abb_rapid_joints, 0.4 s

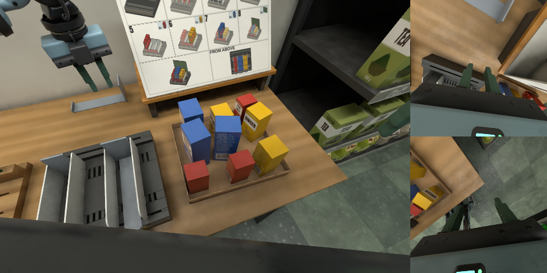R joints 131 70 -81 119 104 -105 52, 411 -341 1032, 0 0 -100, -1 -100 0, 70. L joints 141 49 -108 93 -75 89 -102, 542 303 992, -1 0 -100, 59 -81 0, 27. Torso joints 385. Base. Camera 195 6 1277, 58 5 -81, 8 -100 0
T_ROB_R: MoveAbsJ [131.1,69.8,-81.4,119.4,104.2,-105.5,52.1], vmax, fine, tool0;
T_ROB_R: g_MoveTo 70.0;
T_ROB_L: MoveAbsJ [140.9,49.0,-107.8,92.8,-75.1,88.9,-102.5], vmax, fine, tool0;
T_ROB_L: g_MoveTo 26.9;
Set_torso [385.2];
Set_base [0.0,0.0,0.0];

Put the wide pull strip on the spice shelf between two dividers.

T_ROB_L: MoveAbsJ [133.8,42.5,-106.6,72.1,-77.2,87.5,-125.9], vmax, fine, tool0;
Set_base [-0.1,0.0,0.0];
